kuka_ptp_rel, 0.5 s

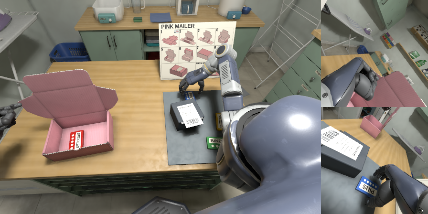R joints 58 50 -26 56 59 -105 -89, 465 -459 906, 0 1 -100, 46 89 0, 72, tips 15 3 124, 21 90 126, 4 90 126, -12 91 122, -27 93 108. L joints 51 27 -40 91 74 -45 43, 610 196 1077, 40 -91 -6, -91 -41 12, 0, tips 21 -44 80, 17 -47 124, 6 -44 74, -10 -40 66, -23 -39 60. Torso joints 616. Base. Head -32 52. Camera 97 -41 1471, 52 -33 -79, -53 -85 0

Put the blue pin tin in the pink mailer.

R: PTP_REL {A1 0.84, A2 -3.04, A3 0.03, A4 -0.77, A5 -0.42, A6 1.84, A7 -3.02}
R: GRIP(66.8)
R: SET_thumb({thumb_x -0.2, thumb_y 0.9, thumb_z 0.1})
R: SET_index({index_x 0.0, index_y -1.0, index_z 0.0})
R: SET_middle({middle_x 0.1, middle_y -1.1, middle_z -1.0})
R: SET_little({little_x 0.1, little_y -1.1, little_z -0.3})
